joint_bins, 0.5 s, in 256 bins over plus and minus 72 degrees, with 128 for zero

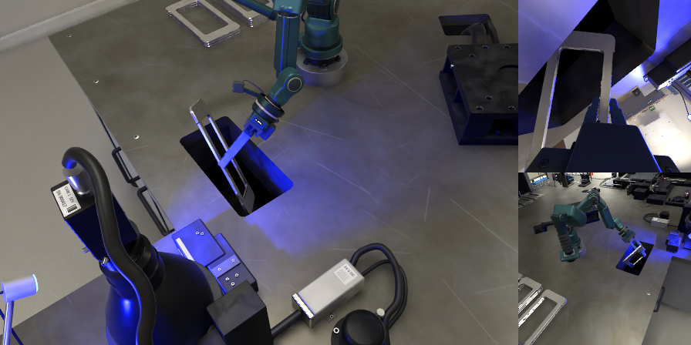R joints 14 44 119 -132 39 27, 394 -182 838, 49 -61 -62, 84 13 53, 20. Camera 983 69 1547, -61 -18 -77, -18 98 -9

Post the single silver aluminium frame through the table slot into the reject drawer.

128 134 127 122 131 137 164
